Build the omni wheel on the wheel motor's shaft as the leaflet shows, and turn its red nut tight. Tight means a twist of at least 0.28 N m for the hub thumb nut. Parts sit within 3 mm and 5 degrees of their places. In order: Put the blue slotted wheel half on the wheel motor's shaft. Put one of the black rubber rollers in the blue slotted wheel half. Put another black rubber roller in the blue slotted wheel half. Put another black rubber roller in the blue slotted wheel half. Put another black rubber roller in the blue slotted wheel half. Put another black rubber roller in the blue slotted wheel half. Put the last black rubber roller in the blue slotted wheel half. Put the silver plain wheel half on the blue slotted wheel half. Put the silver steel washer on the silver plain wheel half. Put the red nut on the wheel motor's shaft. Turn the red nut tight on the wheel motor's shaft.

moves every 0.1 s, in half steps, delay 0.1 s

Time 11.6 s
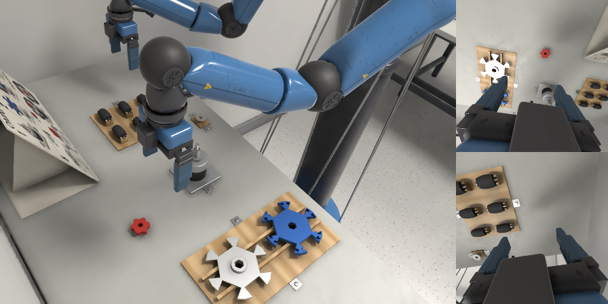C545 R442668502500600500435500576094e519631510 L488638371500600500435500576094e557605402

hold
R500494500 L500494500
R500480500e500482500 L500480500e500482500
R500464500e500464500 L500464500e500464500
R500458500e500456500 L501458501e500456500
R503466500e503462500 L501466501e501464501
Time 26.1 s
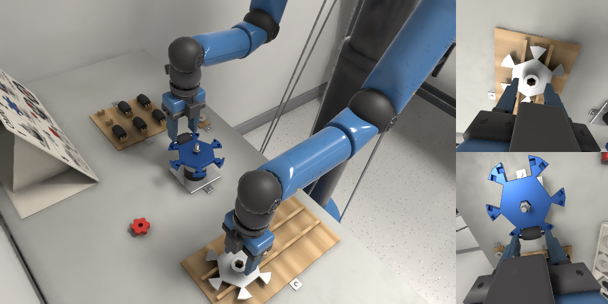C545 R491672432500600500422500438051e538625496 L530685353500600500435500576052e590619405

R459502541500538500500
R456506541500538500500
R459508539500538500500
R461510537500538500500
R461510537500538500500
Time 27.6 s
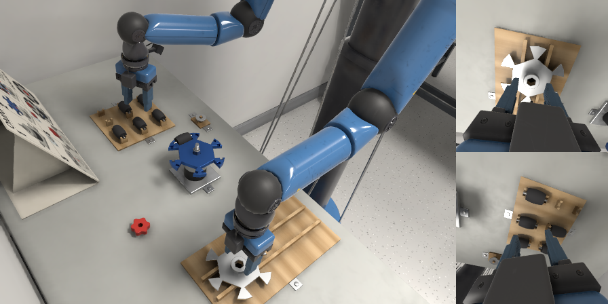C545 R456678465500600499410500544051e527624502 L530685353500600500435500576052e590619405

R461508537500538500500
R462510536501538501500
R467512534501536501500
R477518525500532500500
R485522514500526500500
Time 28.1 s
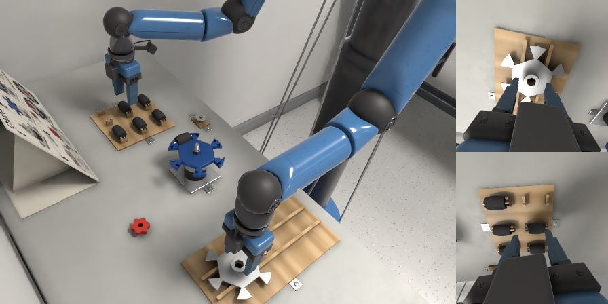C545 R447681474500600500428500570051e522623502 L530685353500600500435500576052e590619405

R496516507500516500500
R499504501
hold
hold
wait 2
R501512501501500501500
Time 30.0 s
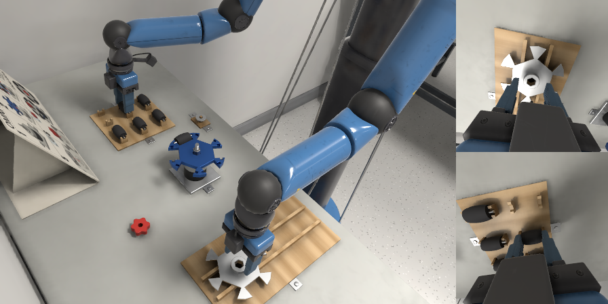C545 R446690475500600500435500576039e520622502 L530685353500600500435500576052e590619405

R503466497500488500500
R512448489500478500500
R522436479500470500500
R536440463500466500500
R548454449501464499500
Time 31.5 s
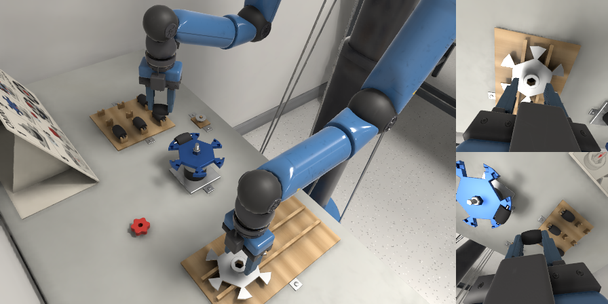C545 R480661440500600500400500499039e534624495 L530685353500600500435500576052e590619405

R563498438500464500500
R561502439499464499500
R561502439499464499500
R561502439499464499500
R560502438499464499500
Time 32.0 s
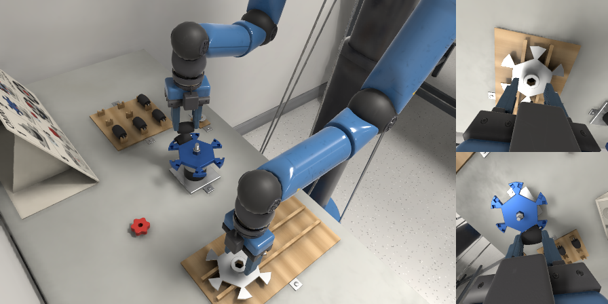C545 R496661425500600500405500468039e536624490 L530685353500600500435500576052e590619405

R558506439500464500500
R551520446500466500500
R542532457499470499500
R528536474497480500500
R512532489497490500500
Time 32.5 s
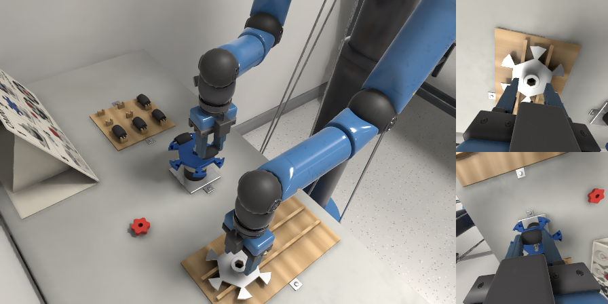C545 R510665410500600501421501439039e539622483 L530685353500600500435500576052e590619405

R503520500500496500500
hold
hold
hold
R500510500
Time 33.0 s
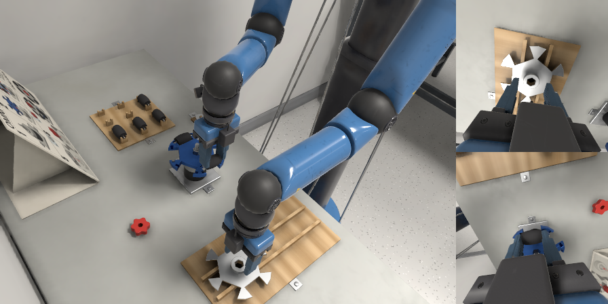C545 R512670409500600500424500436039e539622483 L530685353500600500435500576052e590619405

R500520500
R500524500
R500522500499500499514
R500516500499500499512
hold
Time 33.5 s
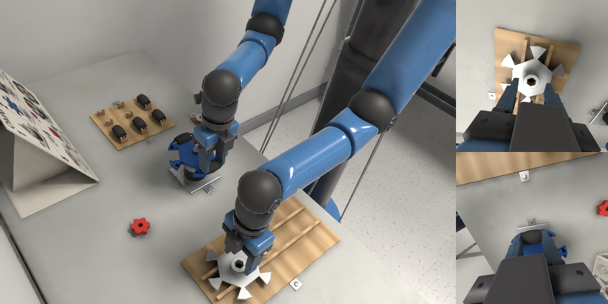C545 R512674409500600500423500436039e539622483 L530685353500600500435500576052e590619405

hold
hold
hold
R500500500
hold
hold
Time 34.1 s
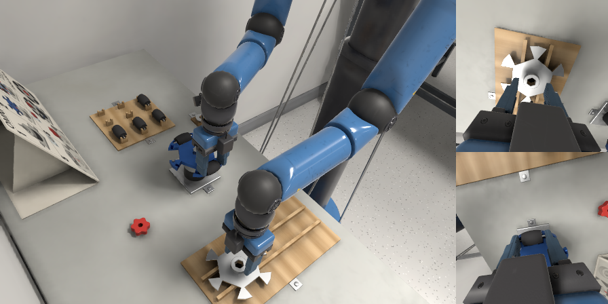C545 R512675408501600500423500436051e539622483 L530685353500600500435500576052e590619405

R500484500
R497466503
R487456521500512500500
R472458543500524500500
R462474558500530500500
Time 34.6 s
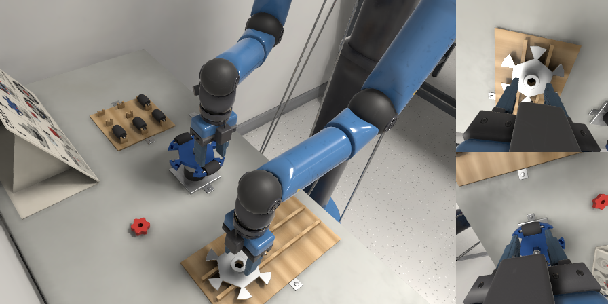C545 R509667413500600499418500443051e539623486 L530685353500600500435500576052e590619405

R456490564501534501500
R456498567501536501500
R456500567500536500500
R456500567501536499500
R454500568503536500500
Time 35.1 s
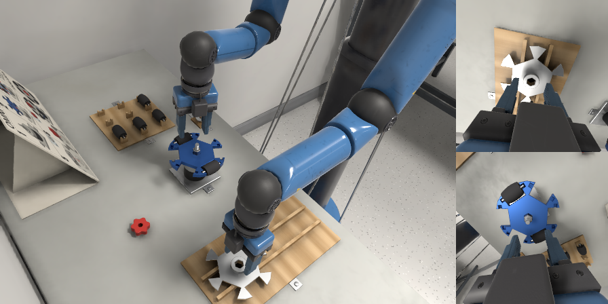C545 R497666429500600499405500470051e539625494 L530685353500600500435500576052e590619405

R453500567501536501500
R454500565500536500500
R456504564500536500500
R457508565501536501500
R459516564501536501500
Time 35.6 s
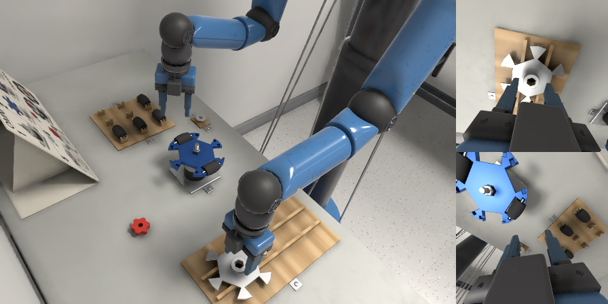C545 R483667449500600500400501507051e540627503 L530685353500600500435500576052e590619405

R459520564501536501500
R459524564501536501500
R457524562500536500500
R456524561500536500500
R456524561501536501500
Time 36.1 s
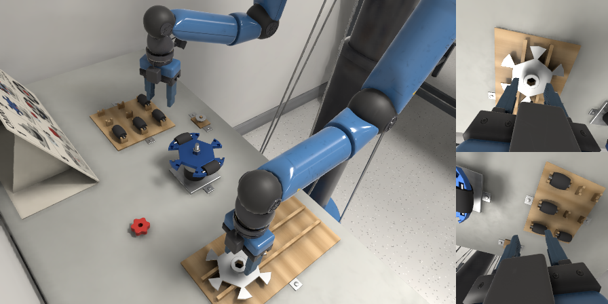C545 R472673466501600499409501541051e539627507 L530685353500600500435500576052e590619405

R456522561501536501500
R457522560501536501500
R460524560501536501500
R462528556500536500500
R473530539500530500500
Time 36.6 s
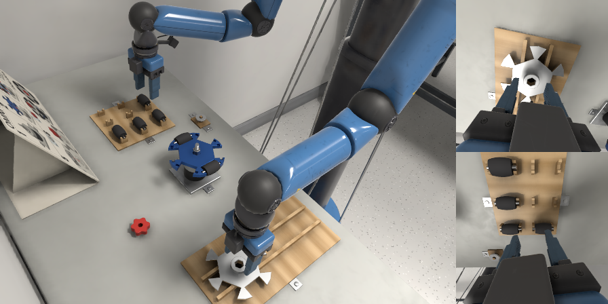C545 R461680481500600500426500567051e536627508 L530685353500600500435500576052e590619405

R487526521501520501500
R497516508501510501500
hold
hold
hold
